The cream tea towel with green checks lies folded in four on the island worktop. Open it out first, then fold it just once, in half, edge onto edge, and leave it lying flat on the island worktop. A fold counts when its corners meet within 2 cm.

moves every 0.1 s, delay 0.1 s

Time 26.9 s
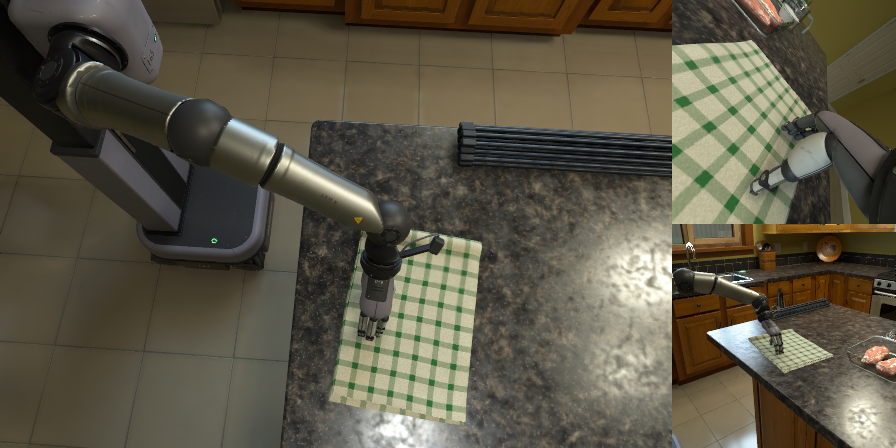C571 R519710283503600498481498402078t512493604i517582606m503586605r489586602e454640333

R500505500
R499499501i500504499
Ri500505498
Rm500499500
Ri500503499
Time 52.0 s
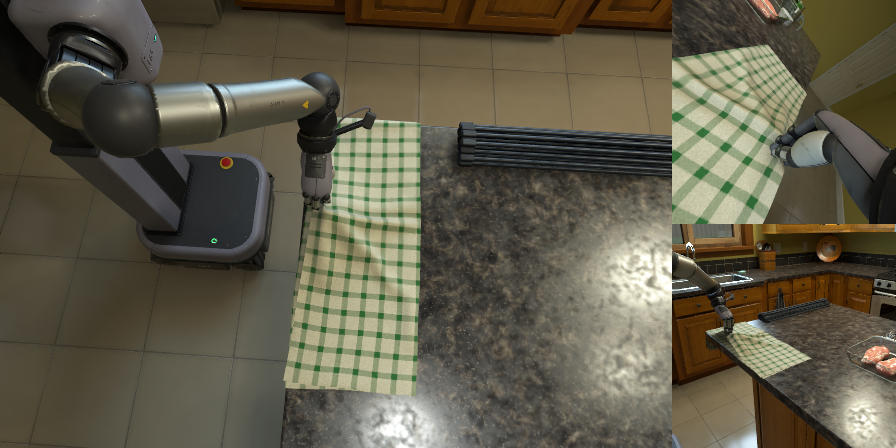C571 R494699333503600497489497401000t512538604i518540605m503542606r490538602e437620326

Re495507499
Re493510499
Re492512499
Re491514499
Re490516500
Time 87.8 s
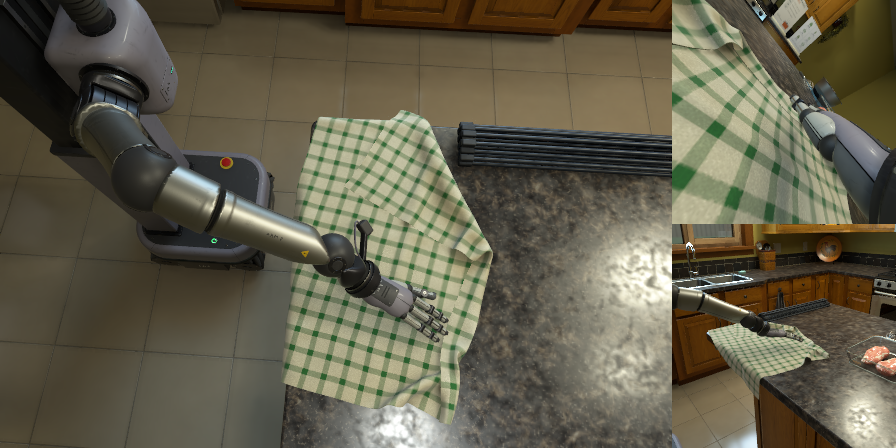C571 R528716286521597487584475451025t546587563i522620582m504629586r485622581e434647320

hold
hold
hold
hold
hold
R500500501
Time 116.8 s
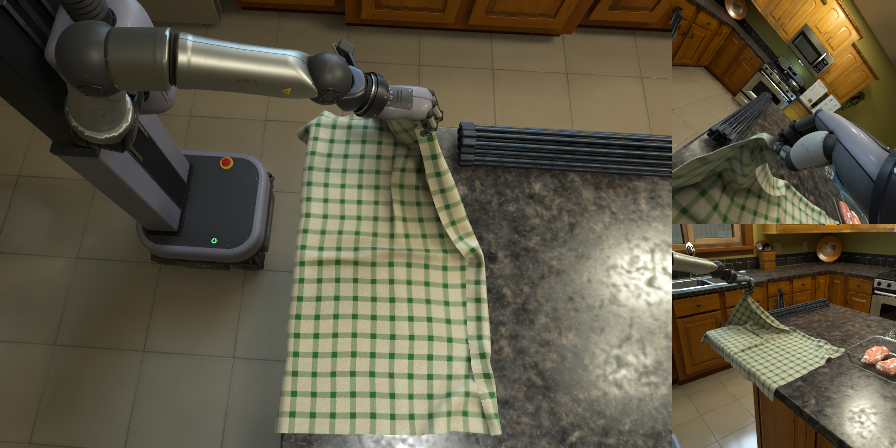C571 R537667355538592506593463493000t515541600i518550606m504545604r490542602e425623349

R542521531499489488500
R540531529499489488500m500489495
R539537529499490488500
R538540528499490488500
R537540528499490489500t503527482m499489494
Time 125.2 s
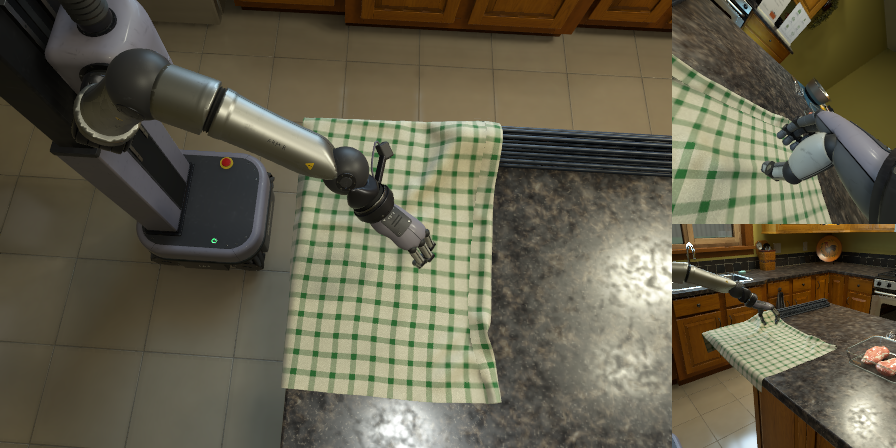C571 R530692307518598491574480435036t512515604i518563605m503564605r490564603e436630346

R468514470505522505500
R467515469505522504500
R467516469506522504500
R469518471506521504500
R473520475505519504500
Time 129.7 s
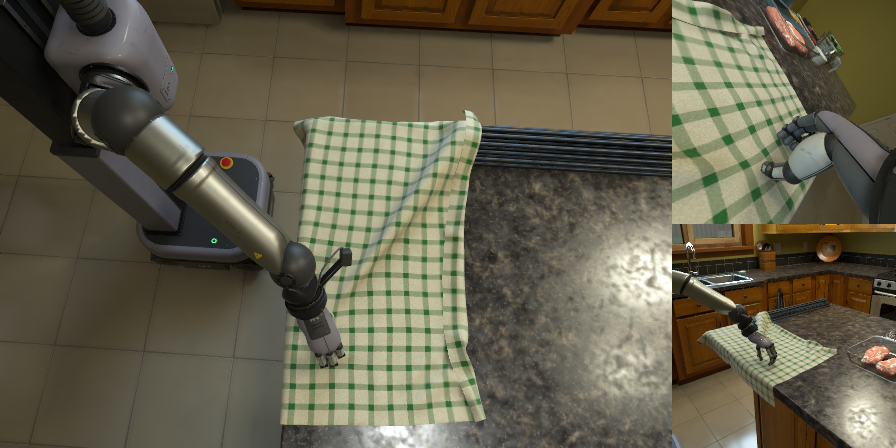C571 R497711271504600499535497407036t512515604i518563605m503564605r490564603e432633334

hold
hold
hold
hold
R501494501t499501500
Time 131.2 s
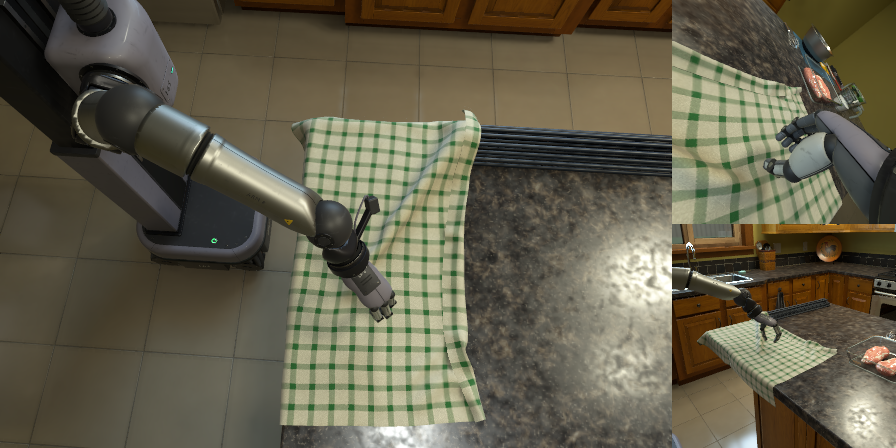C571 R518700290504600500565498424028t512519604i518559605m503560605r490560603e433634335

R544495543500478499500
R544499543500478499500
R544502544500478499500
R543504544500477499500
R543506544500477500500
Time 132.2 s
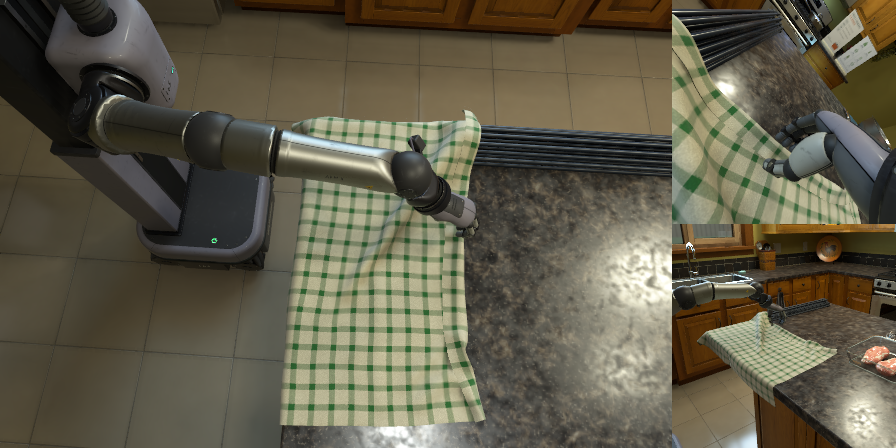C571 R553702324503600502597498475028t512519605i518559605m503560605r490560603e454656339

R505500507500497499500
hold
hold
R499499501
hold
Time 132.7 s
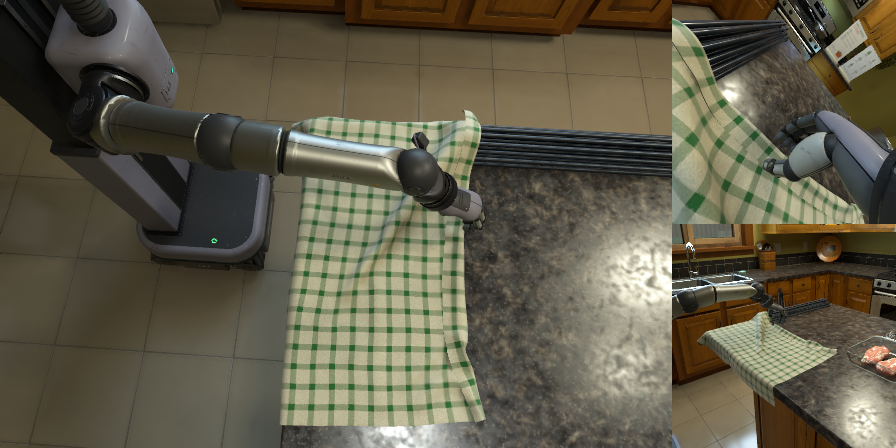C571 R555702326503600503598497479028t512519605i518559605m503560605r490560603e457661341

hold
R499502501499500500500
R500505502497500500500
R502511504495500500500
R503515506494500500500
R502516506494500501500
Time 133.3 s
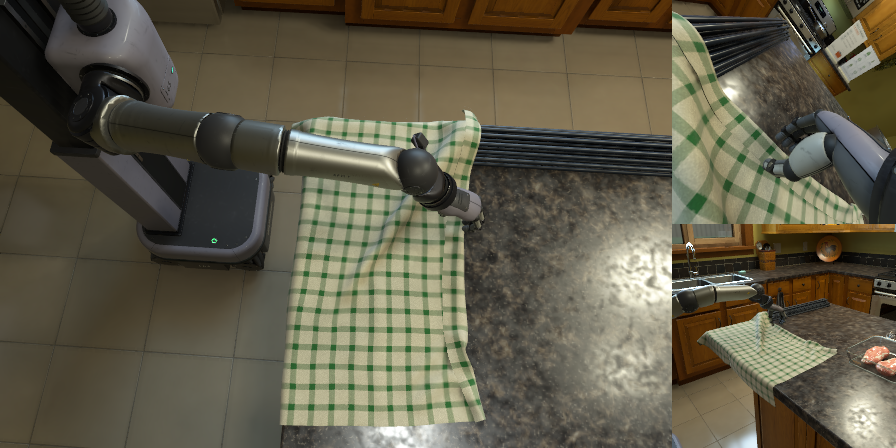C571 R555704326503600500598497479028t512519605i518559605m503560605r490560603e457660341

R502513505495500501500
hold
hold
R499500501
hold
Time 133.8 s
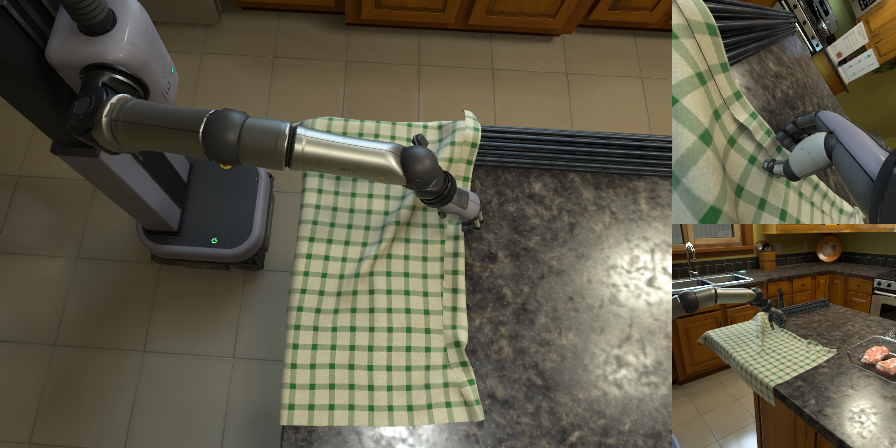C571 R556709327502600494598497479028t512519605i518559605m503560605r490560603e458662343

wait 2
R499500501
R500501501
R500502501
R500502502
R500501502
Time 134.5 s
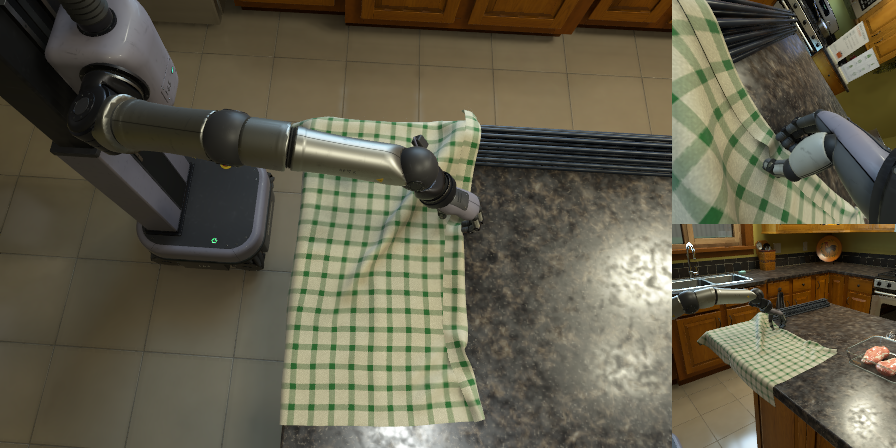C571 R556710327502600494598497479028t512519605i518559605m503560605r490560603e458662344

R500502502
R501502501
R501502501
R501503501
R499499501
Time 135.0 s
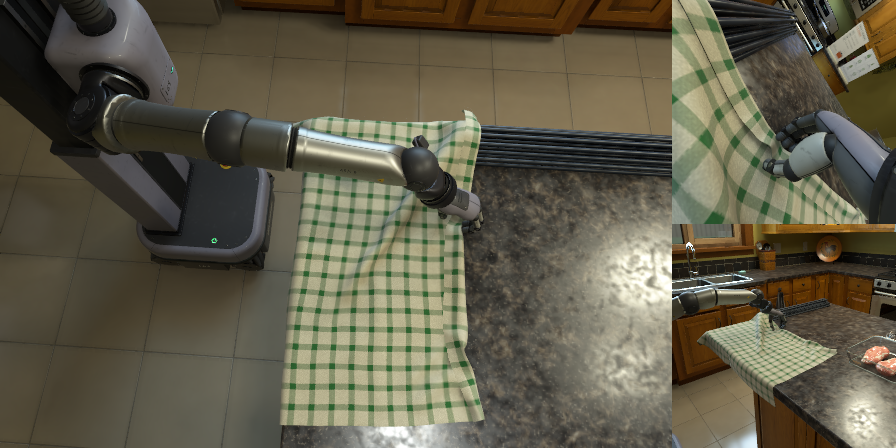C571 R557711327502600494598497479029t512518605i518559605m503560605r490560603e459663344

hold
Rt501501499
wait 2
Rt501500500
hold
R499499501t500500501
hold
Rr500494500
R500500501t501516496i500491498m500495499r500493500
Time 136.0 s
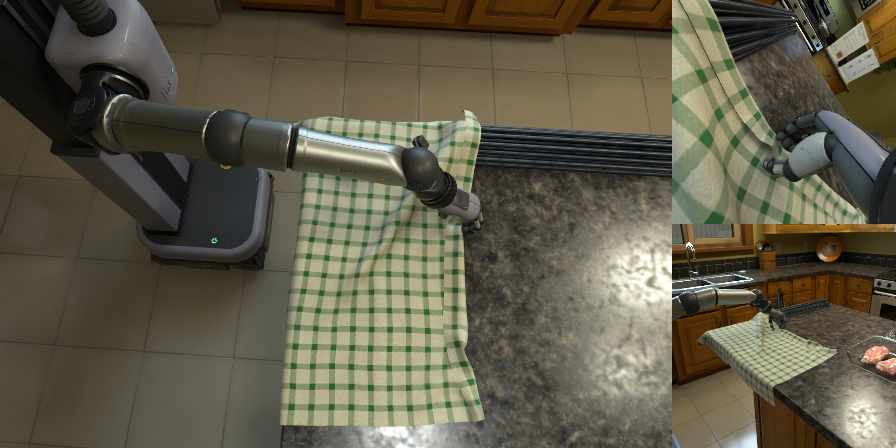C571 R557711327502600494598497479028t513519604i518559605m503560605r490560603e459663344

R502500501t503531488i499482495m500490497
R503500501t505539479i499476491m500486495r500496499
R503498500t504529483i499481492m500488496r500497500
R502498500t503520488i500483493m500492498r500496500
R502499500i502482492m500495499r500496500
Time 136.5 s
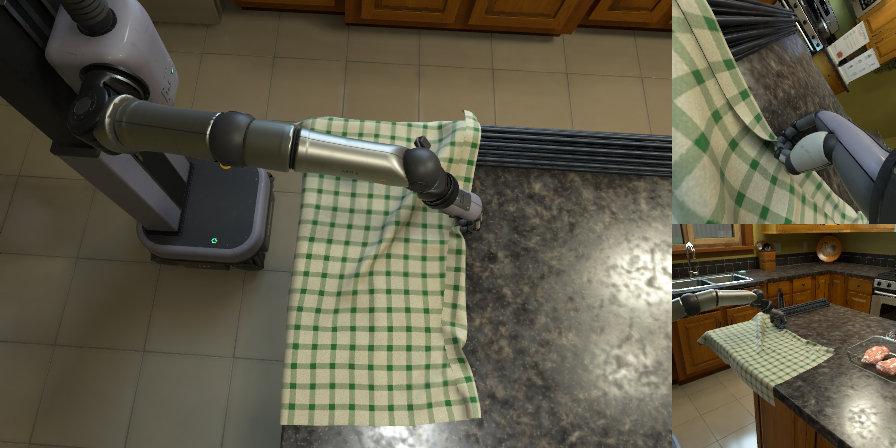C571 R558711327502600494598497479000t513541598i515550603m503547601r489553602e460665345

R502499500t505519488i503480492m501495499r500496500
R502500500t505520487i503479491m501495498r500496500
R502500501t504520487i500478490m501495499r500496500
R502500501i498477490r500496500
Ri499477489m500495499
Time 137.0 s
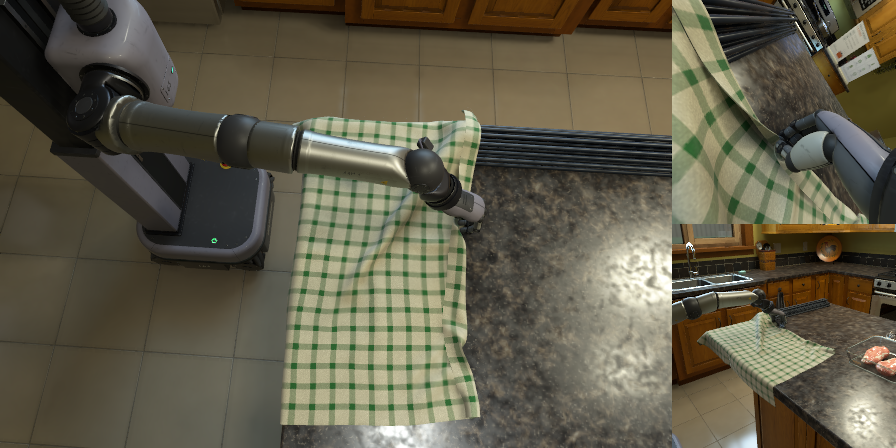C571 R559711327502600494598497479000t514545597i517550604m504543601r489547603e461670346

Rt504518488i498476489r500497500
Rm500494497
Rt504518488i497477488r500497499
Rt505516489i498484491m500494497
Rm500494498
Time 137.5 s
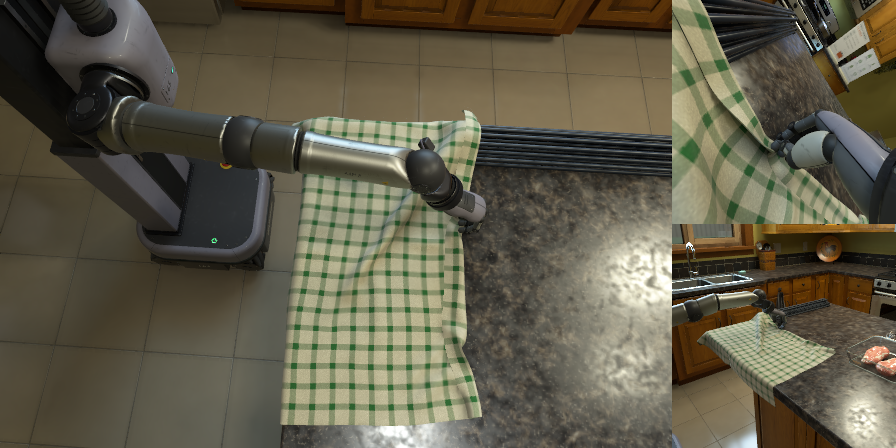C571 R559711327502600494598497479000t513550596i518541602m504542602r489543603e462673347

Rt500487509i500503503m500501504r500496500
Ri500503503m501500503
Rt501488508i500501503m501499503
Rt501492505i499497500m500496501
Rt501493504i499495499
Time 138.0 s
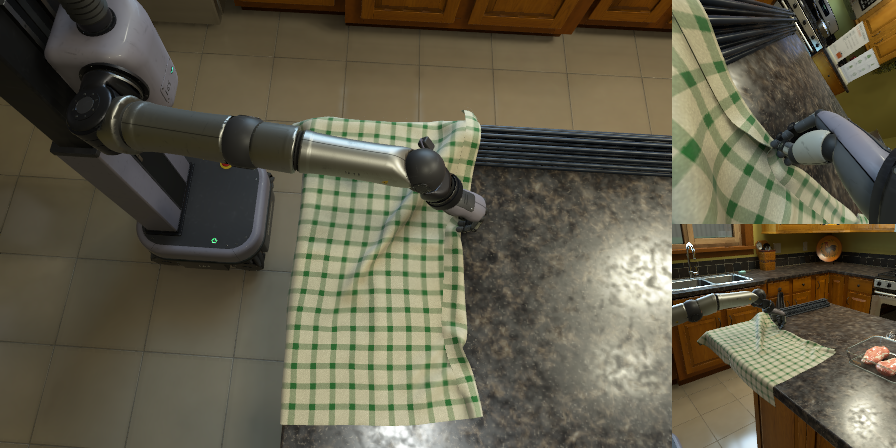C571 R559711327502600494598496479000t512548600i519544606m503541605r489539602e462672347

Rt501497502m500498498
Rt503511494i498485494m501493496
Rt506527483i496475488m502488493
Rt508532477i496472484m503486492
Rt508531478m503487492
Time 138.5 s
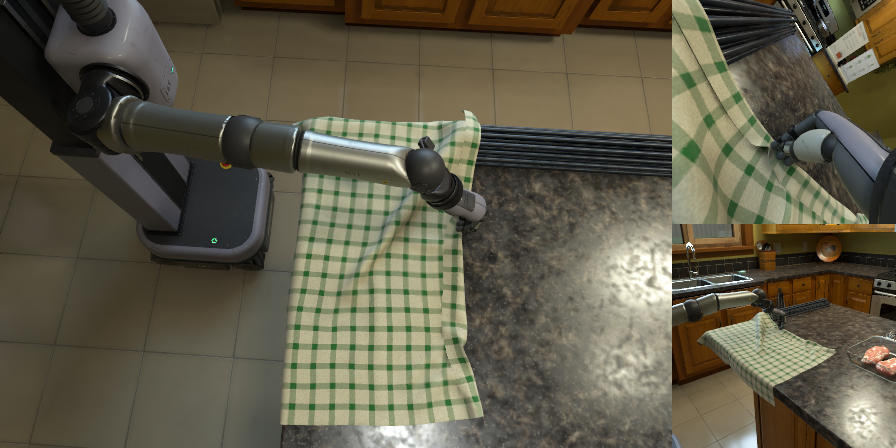C571 R559711327502600494598496479000t510548601i517543606m502539605r489538602e462672347

hold
Rt508524481i497478487
hold
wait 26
R499498501
R498496501t506518487i497482489m501495497
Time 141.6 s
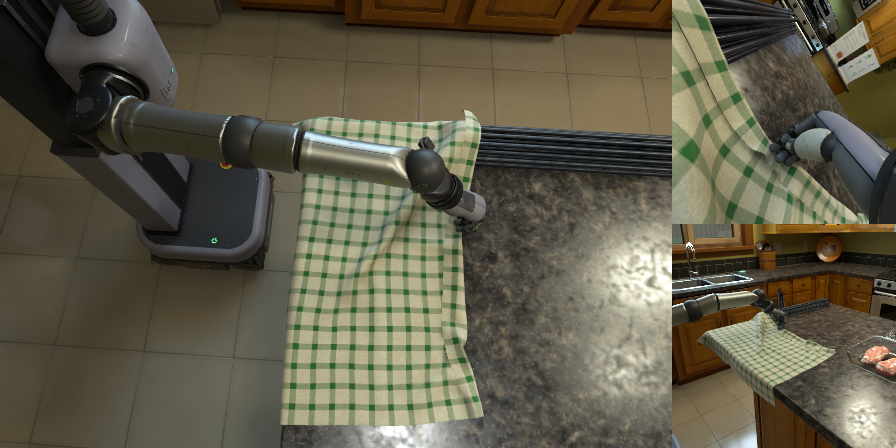C571 R559711327502600494598497479000t511554598i518539604m504533602r489538602e462672347

R497495502501502499500t504499499i499496497m499507501r500507501
R495495503503504499500t502473506i501514502m499523505r498520502
R494495504504507498500t502468506i500518502m499523503r500515500
R493497505505509498500i500518502
R494497505505509498500t500469509m499519506r501506499
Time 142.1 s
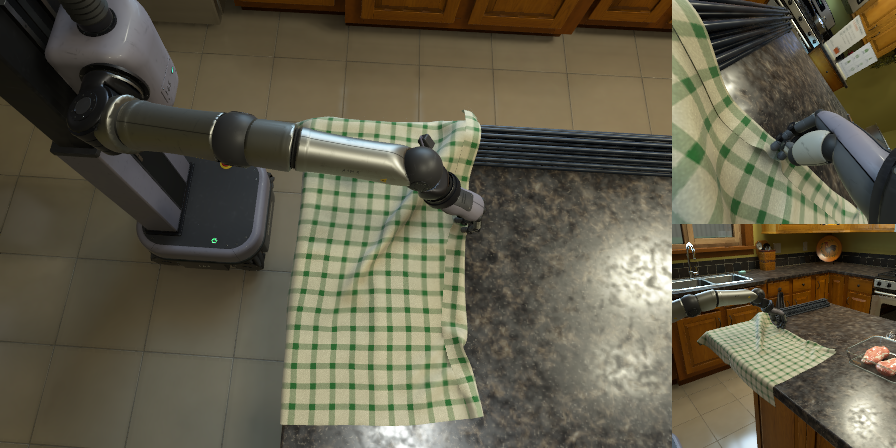C571 R558710328503600497597496474000t512552595i518539602m504537598r489554603e460666345

R493498504504508498500t500470509m499519508
R494498503m499518508
R494499502
R496499501501501500500
R497500501
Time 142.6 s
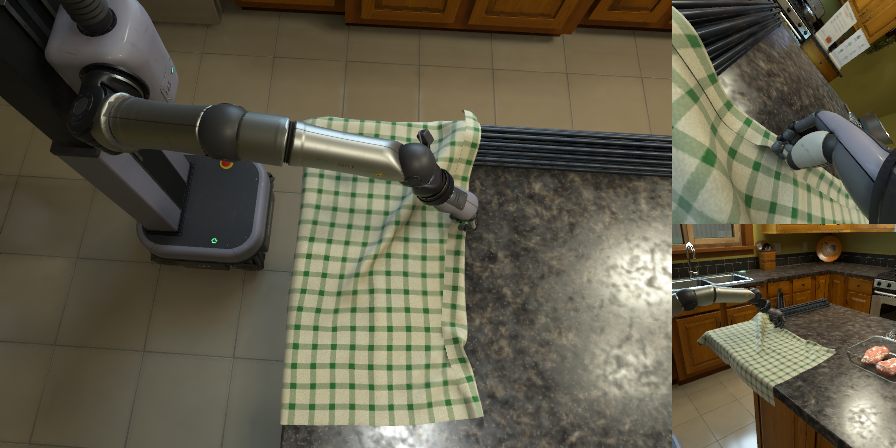C571 R556709329505600501594496466000t512549595i517538599m504537596r489558602e458659344

R498499501
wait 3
R499499501
R499500501
R499501501
R499502501
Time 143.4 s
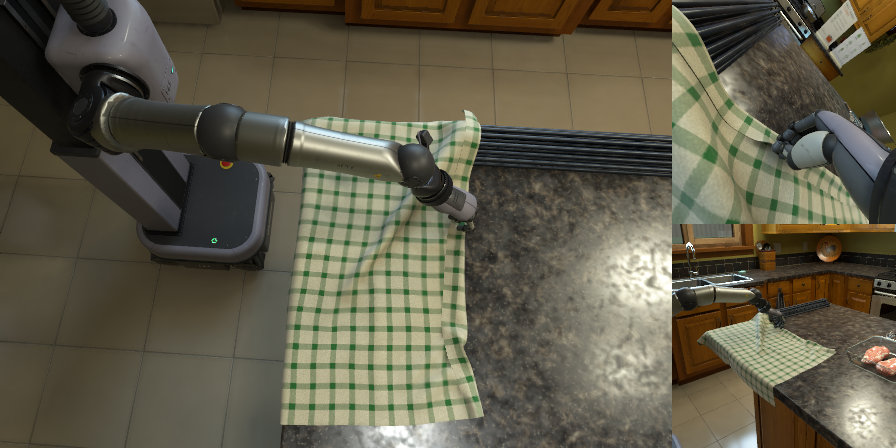C571 R556710329505600502594496466000t512549596i517538599m504537596r489558603e457659344

R499503501
R499503501
R499503501
R499503501
hold
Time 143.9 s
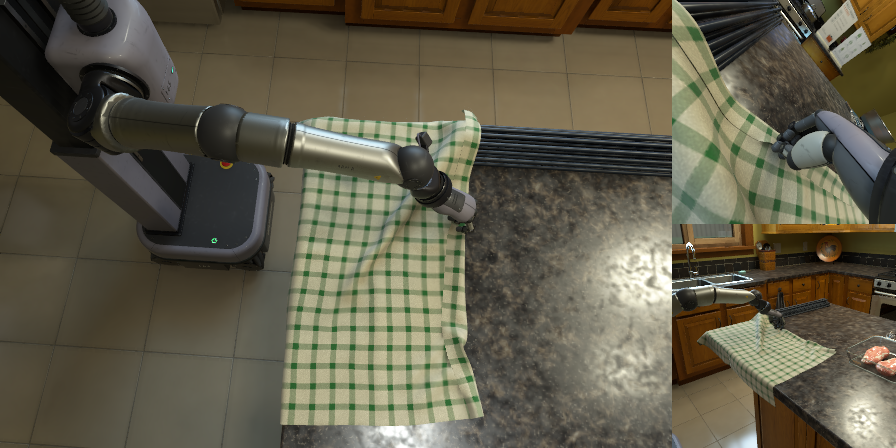C571 R556711329505600502594496466000t512549596i517538599m504537596r489558602e457659344

R499502502
R499499501
Rr500499500
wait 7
R499495502
R499490502t500475509i501517506m499518509r500496500
R500486502t500467509i502525506m499521508r500505500
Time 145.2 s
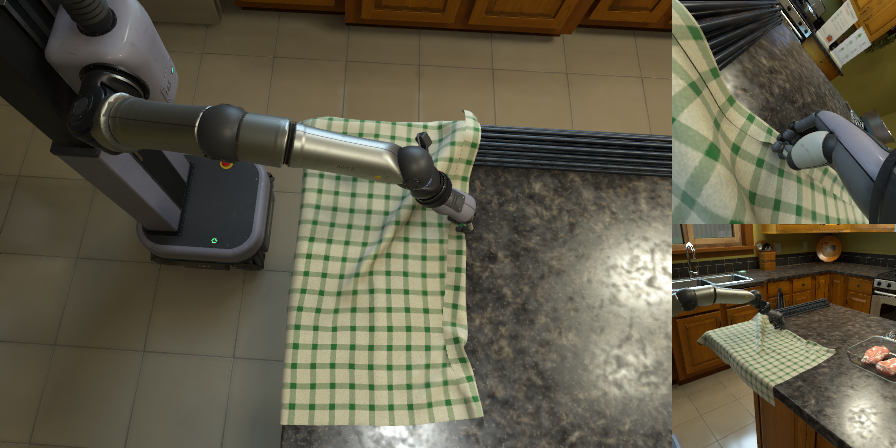C571 R556711329505600502594496466000t512549596i517538599m504537596r489558602e457659344

R500484501t500460509i502532506m499532509r500515500
R499484501i501533507m499537509r500517500
R499485501t500457509i501531507m498533508r500513500
R499489501t499459508i502531508m498533510r500508500
R499493501r500504500
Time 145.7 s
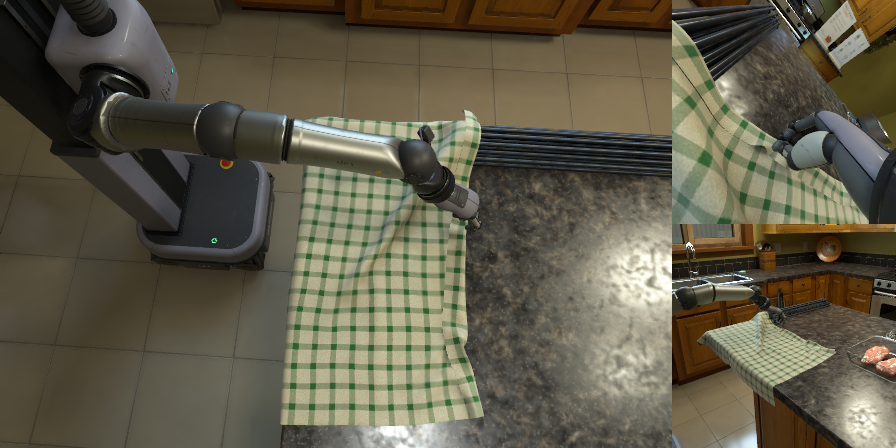C571 R556706329505600502594496466000t512549595i518539599m504543595r489572602e457658344

Rt498458508i503532509m499526510
Rt501471502i500524502m501515502
hold
Rt501494500
Ri499502499m500501500
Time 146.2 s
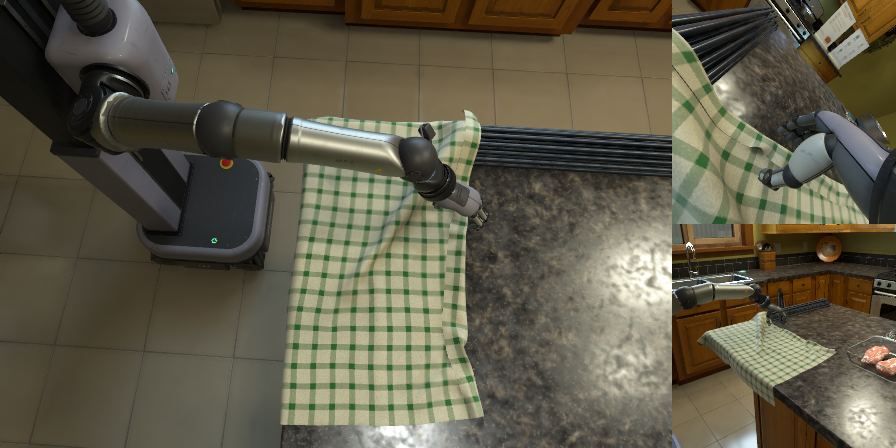C571 R556704329505600502594496466057t511505603i519574607m503574605r489576602e457658344

hold
Rt501500501i499500499
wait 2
R499498502498500497500t501510500i500494499m500492500r500492500
R499498503497500494500t500512500i500489500m500488500r500489500
R498497505495499489500t500512500i500488500m500488500r500489500
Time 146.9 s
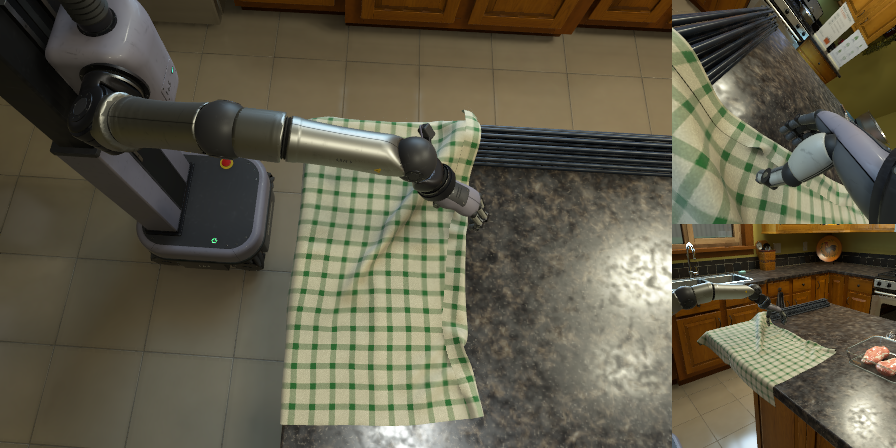C571 R556704329506600501594494466053t513507605i518573605m503572605r489573603e457657344

R497497507494498485500t500504500i500497500m500499500
R496497507493498482500t501517497i500490499m501496499r500496500
R495498508492498481500t500503500i500497500m500497500
R495499507492498481500t501513497i500490498m500494499
R496499506492498482500t500495501i500501500m500498500
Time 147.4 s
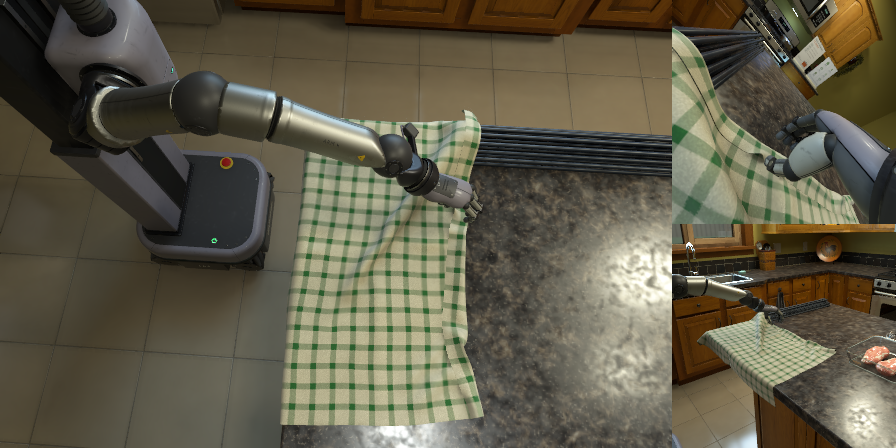C571 R556704331529595492590470469027t513522604i518561605m503563605r489563603e452646349

R497503504494499485500
R499506503496499489500i500504501m500501501
R500509502
R501509501
R500507501499500499500
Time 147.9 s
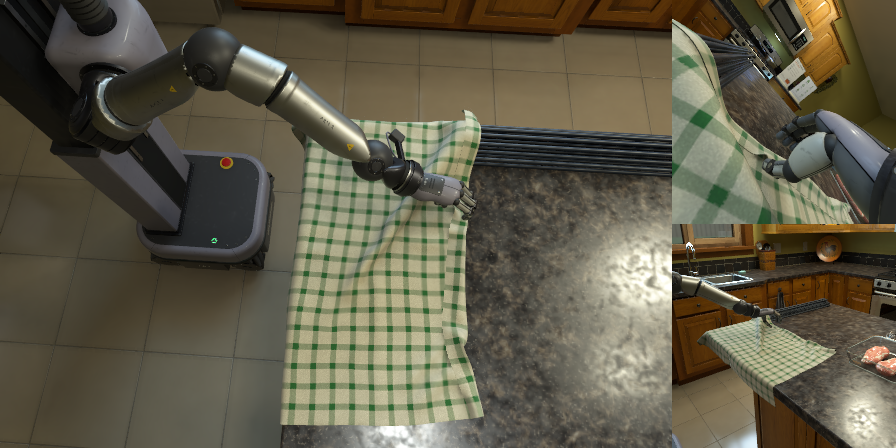C571 R556706332544589487585454474031t513518604i518562605m503562605r489563603e454646367

R500503501499500499500
hold
hold
R499499501
hold
R501499500
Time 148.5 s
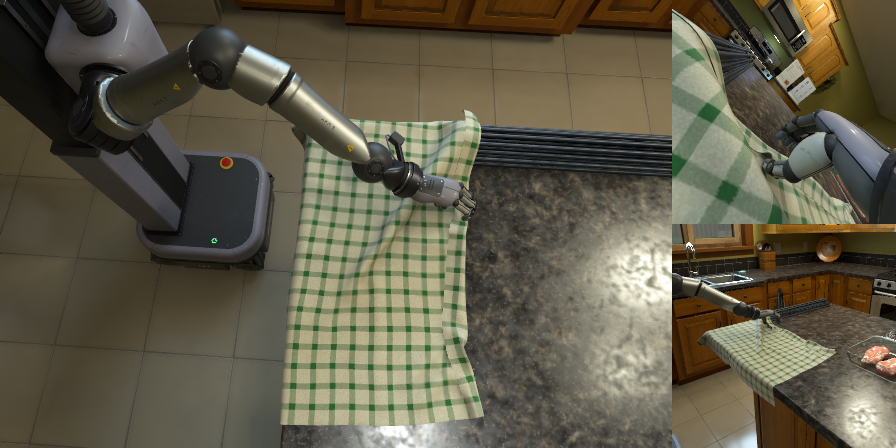C571 R556708332545588486584453474032t513517604i518562605m503562605r489563603e455648370

R504500499
R507500498
R510500498
R512500498
R512499498
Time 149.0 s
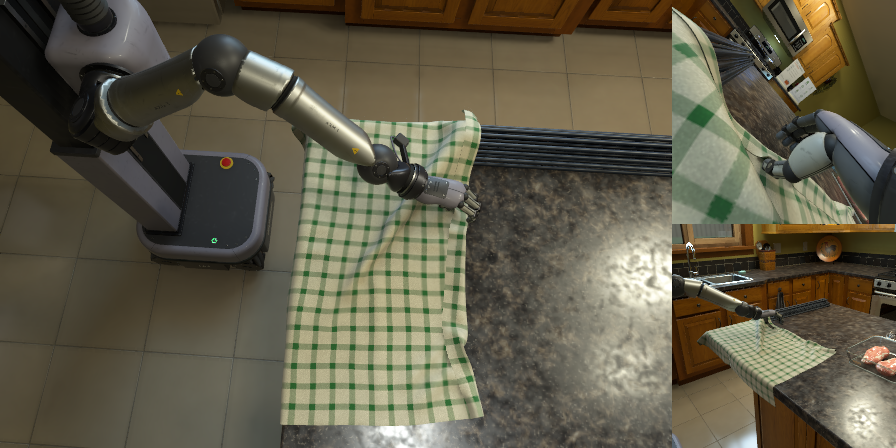C571 R559708331545588486584453474032t513517604i518562605m503562605r489563603e456649368

R512499498
R512499497
R510498498
R506499498
hold
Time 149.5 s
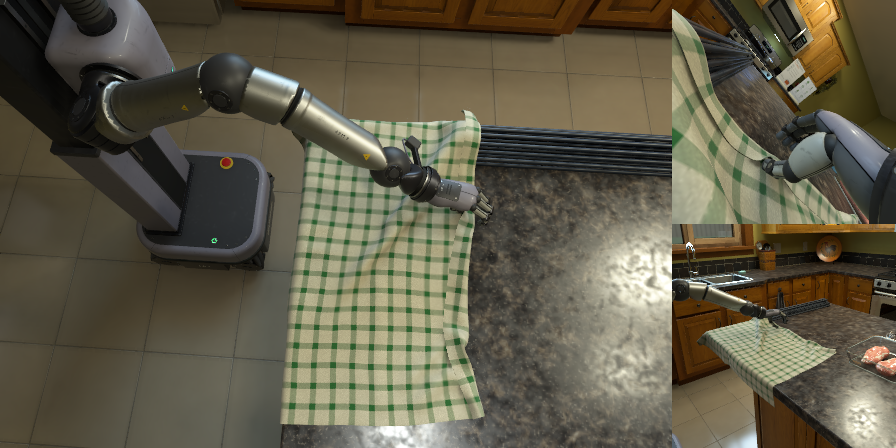C571 R564708330545588486584453474032t513517604i518562605m503562605r489563603e458653362

hold
hold
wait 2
R498498501t500503500i500497500m500496500r500496500
R497499502t500505500i500498500m500498500r500494500
R496499502t501519495i500491498m500495498r500494500
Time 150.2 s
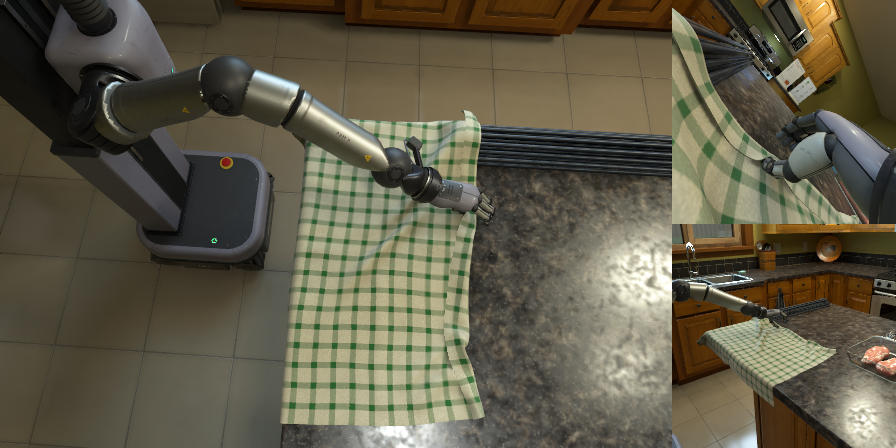C571 R564708330545588486584453474029t513518604i518560605m503560605r489561603e458653361

R495500503t500506500i500494500m500495500r500494500
R495500503i500491500r500494500
R495500503t499497502i500499501m500497501r500494500
R495500502t500500501i500497500m500495500r500494500
R495500502t500503500i500496500m500495500r500494500
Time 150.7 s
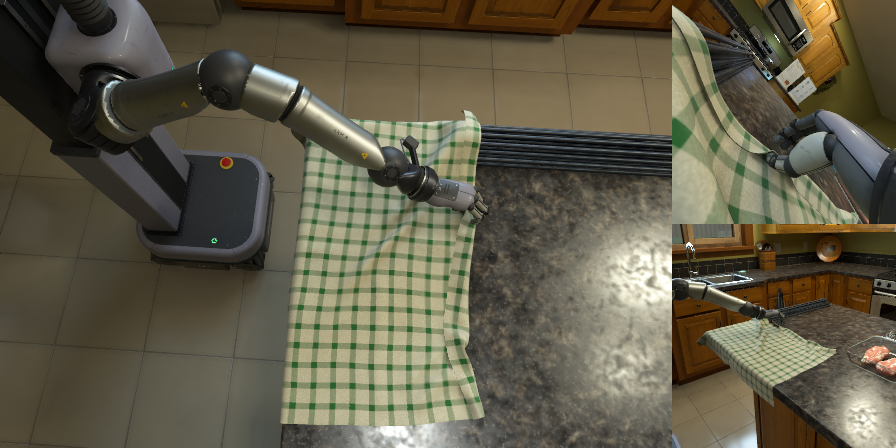C571 R563709330545588486584453474015t513526604i518552605m503555605r489552603e458653363

Rt500504500i500496500m500495500r500494499
Rt500504500i500496500m500495500r500494499
Rt500504500i500496500m500495500r500494500
Rt500504500i500496500m500495500r500495500
Rt500504500i500495500m500494500r500495500
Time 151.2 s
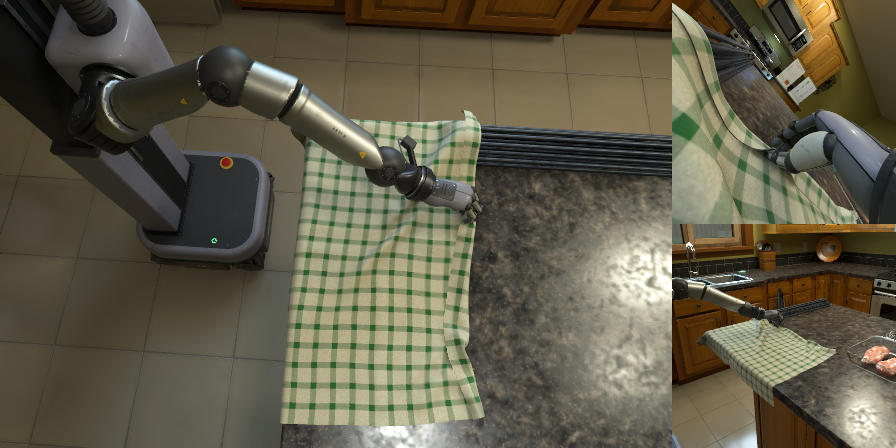C571 R562709331545588486584453474003t513531604i518547605m503547605r489543602e458652365

Rt500504500i500495500m500494500r500496500
Rt500505500i500495499m500494499
Rt500506500i500493498m500494499
Rt500509499i499495499m500497499
Rt503523490i498486494m501492496
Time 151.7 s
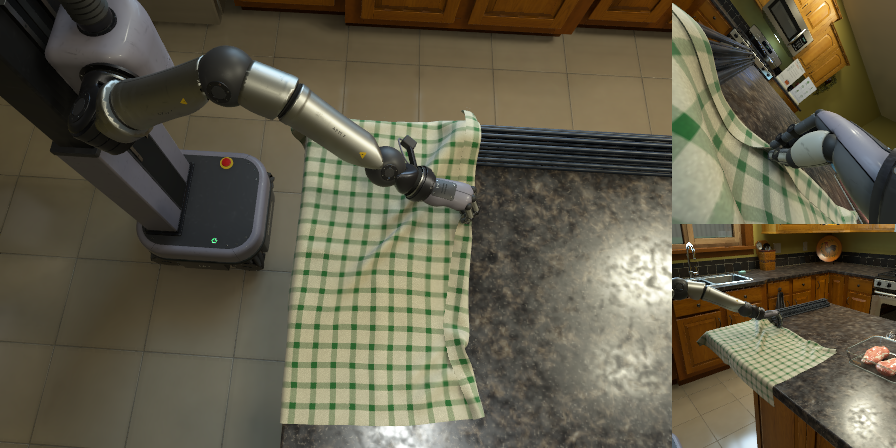C571 R562709331545588486584453474000t512532606i519543606m503541606r489538602e458652365

Rt506538478i497478488m502487492
Rt508546470i496472483m503484490
Ri497476485
Rt509542472
hold
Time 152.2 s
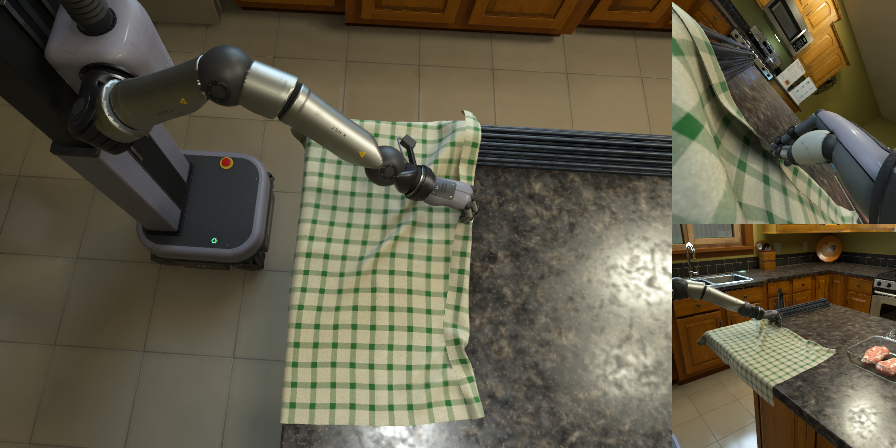C571 R562709331545588486584453474000t511537605i518539604m502541606r489538602e458652365

hold
Rt509537474
R500501501
hold
Rt508527480i497481487
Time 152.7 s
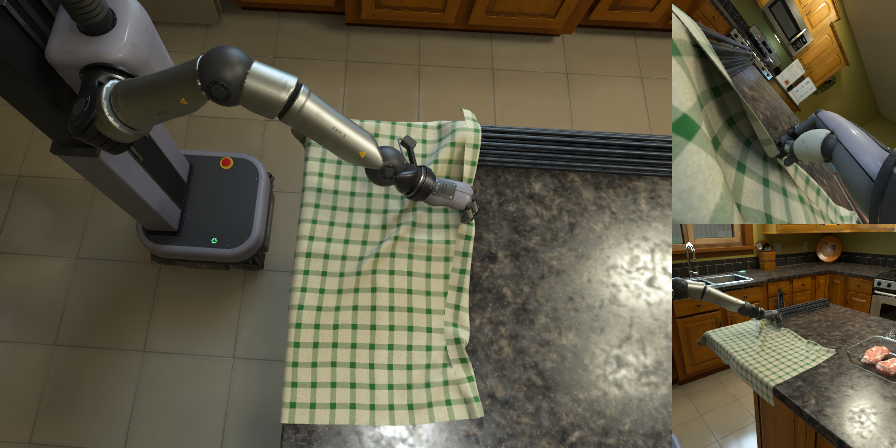C571 R562709331545588486584453474000t510551600i517535603m502541606r489538602e458652365

Rt508526481m503485491
Rt508525481
Ri497482488
hold
hold
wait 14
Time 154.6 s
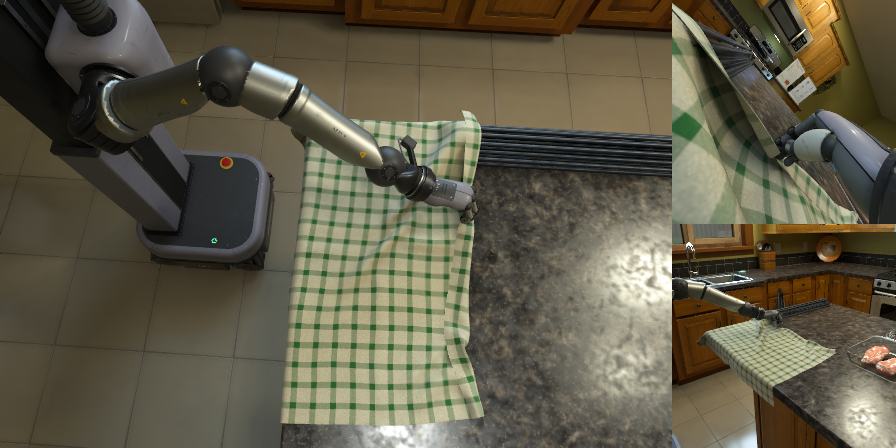C571 R562709331545588486584453474000t511553599i517535602m503538605r489538602e458652365

R501497500
R503495500
R505492500
R507490499
R510490499
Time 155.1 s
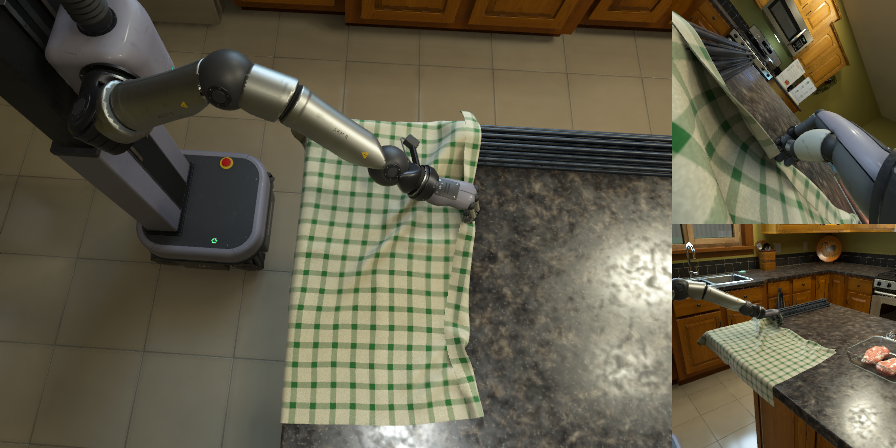C571 R563708330545588486584453474000t511553598i517535602m504535603r489538602e458652363

R511492498
R513495498
R514497497
R515500498
R514501497500500499500
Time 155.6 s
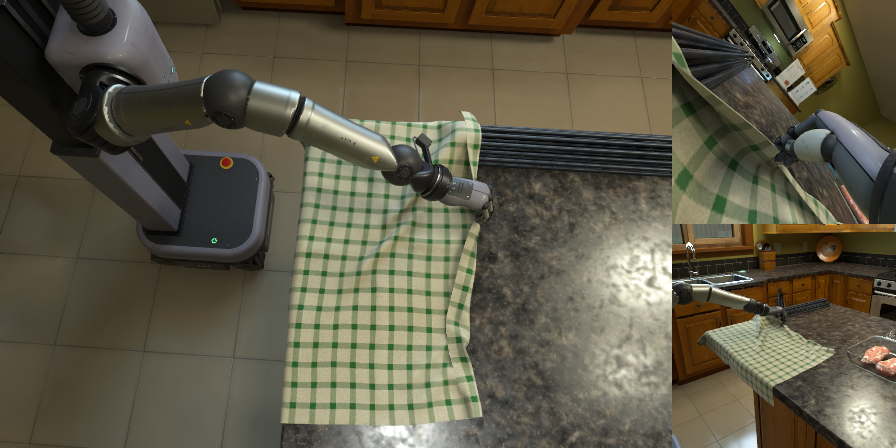C571 R569706329545588486584453474000t511553598i517535602m504535603r489538602e459656357

R513504498500500498500
R512505498
R510505499500499498500
R508504499500500498500
R504502499
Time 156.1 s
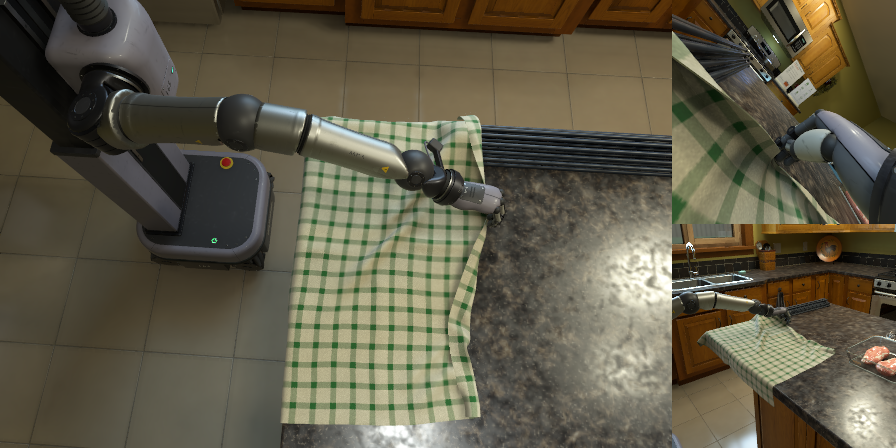C571 R574708328547587486583451474000t511553598i517535602m504535603r489538602e462665352

hold
hold
Rm501491495
hold
hold
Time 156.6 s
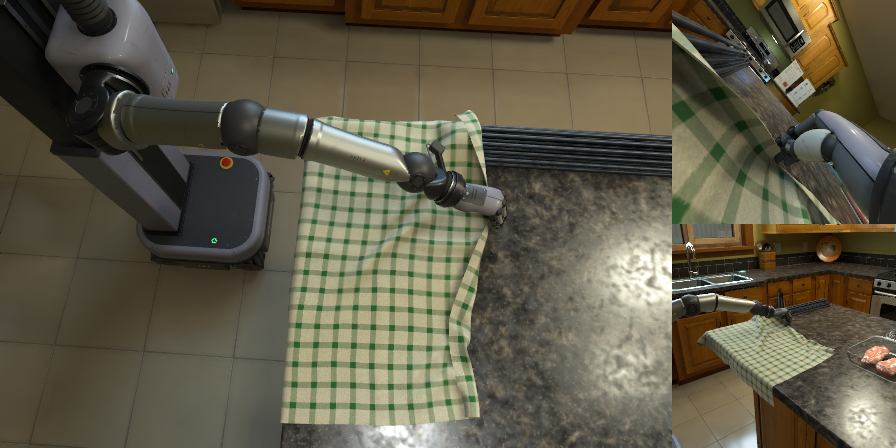C571 R575708328547587486583451474000t511553598i517535602m504535603r489538602e462668352

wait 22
R500493500
R501486500
R502477499
R502470498
R502465497499500498500
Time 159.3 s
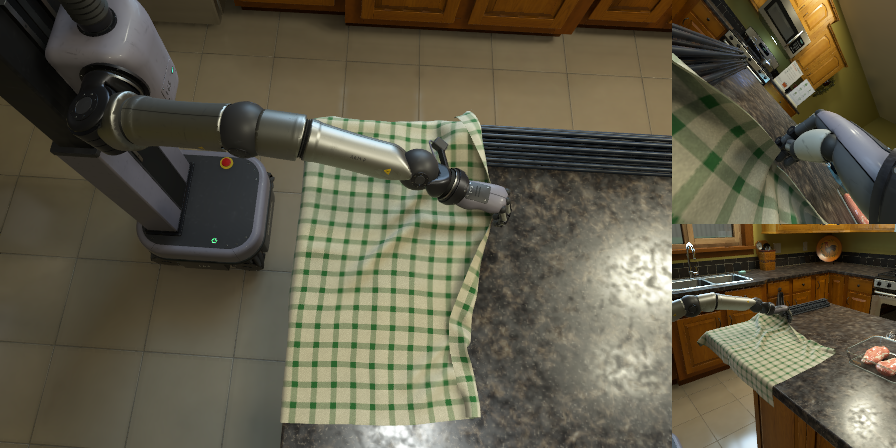C571 R576704328547587486583451474000t511553598i517535602m504534603r489538602e462668351

R503464497499499497500
R503463497498499496500
R502464497498500495500
R501469497498500495500
R501476499498500496500
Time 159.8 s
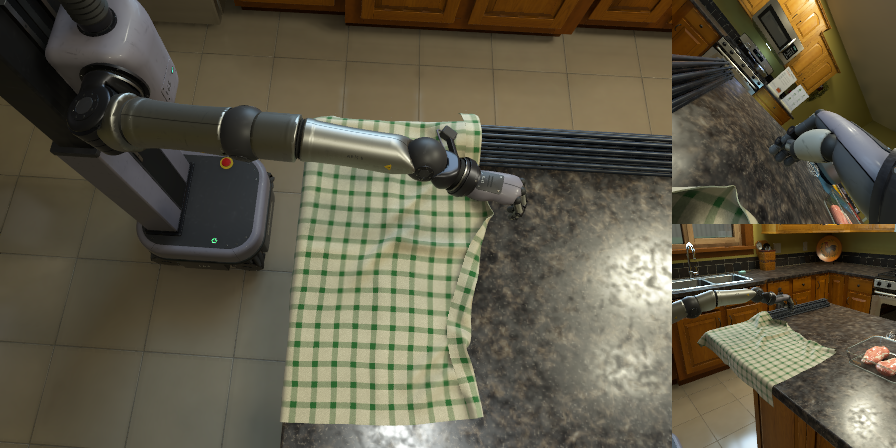C571 R577689326551584484581446475000t511553598i517535602m504534603r489538602e462669350

R500485500
Rt501484506i500506503m499507502r500504500
Rt501484505i501507503m499507501
R499497501t501483504i501506502m499507501
Rt500484505i501503501m499508503
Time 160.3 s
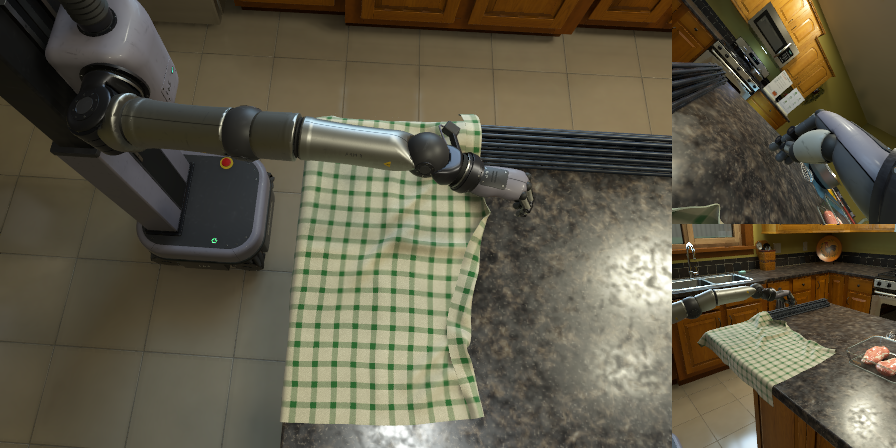C571 R578685325554583483579444476000t511551599i518540605m504534601r489541602e462670350

Rt500487505i501502500m498508503
Rt500489506i501502500
Rt499489506i501503499
Rt499489507
Rt499487507i502504499m498508504
Rt499488506i502504500m498507503
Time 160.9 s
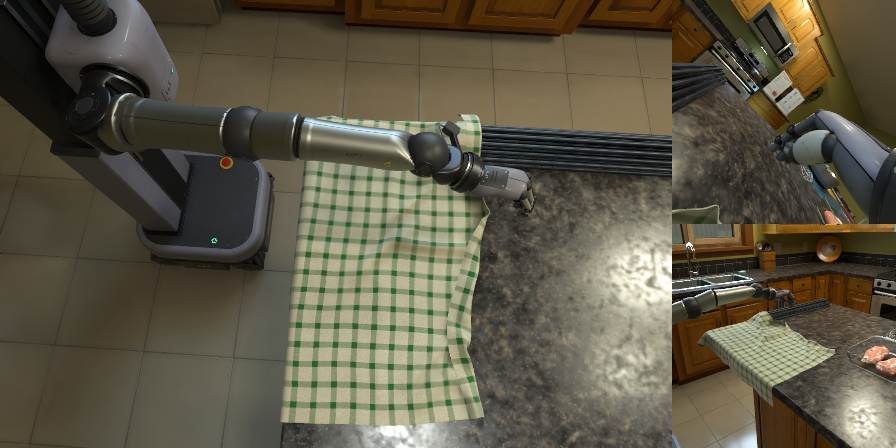C571 R578685325554583483579444476000t511550599i518537603m504535600r489542602e462670350

R497500502500500501500t498479506i503509501m497513504r500508501
R494502502501500502500t497466506i504524504m498528505r499520502
R489504502501500504500t496456504i503535502m498534503r500529501
R484507503502501505500t499465502i502531501m500530500r500522500
R480509503502501507500t501479499i499519499m501518499r501512498e486466494
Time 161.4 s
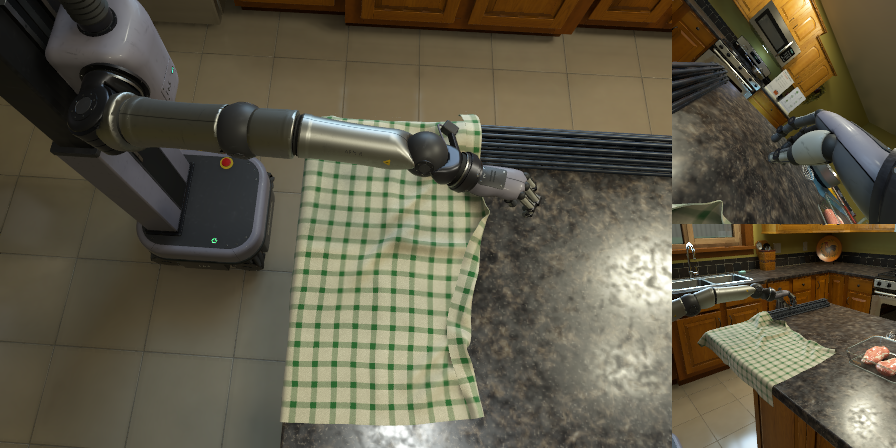C571 R577686326552584484580446476024t509523607i523558606m501559606r488559604e461665349

R478511504503501508500i498508499m502508499r501508498
R478511503503501508500t502496499i496502500m501503500
R479510504503501508500m501500500
R483508503502501507500t501500499
R487505503t501500499r500501500
